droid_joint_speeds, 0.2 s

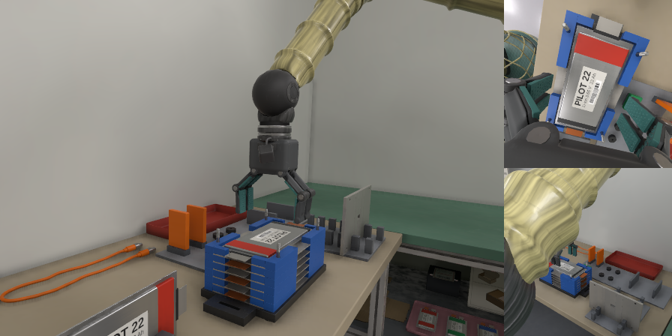R joints 116 13 38 99 -63 -45 -12, 729 -15 958, -1 0 -100, 97 -26 -1, 112. Torso joints 775. Base. Camera 596 612 1130, 27 -96 -13, -96 -27 3

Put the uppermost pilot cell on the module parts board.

[-0.07, -0.03, -0.04, -0.04, -0.03, 0.07, 0.01, 0.00, 0.000, 0.000, 0.000, 0.00]
